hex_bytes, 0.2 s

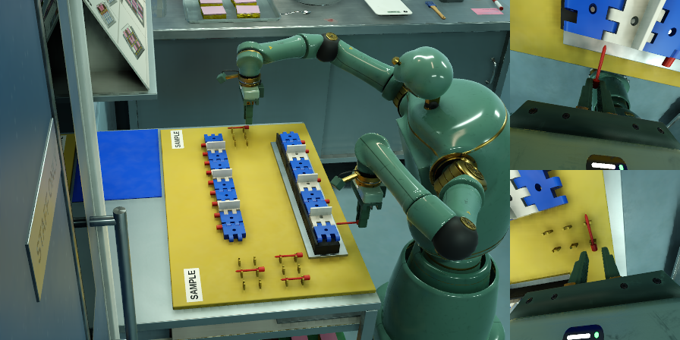R 15 1021 1822, 0 100 -1, -15 1 99, 25. L 305 1017 1308, 0 100 -1, -15 1 99, 10. Base. Camera 1083, 2 56 83, 100 -4 0

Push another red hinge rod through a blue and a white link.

800800800800800800C4A7FD7FA81E800800800FED800800800
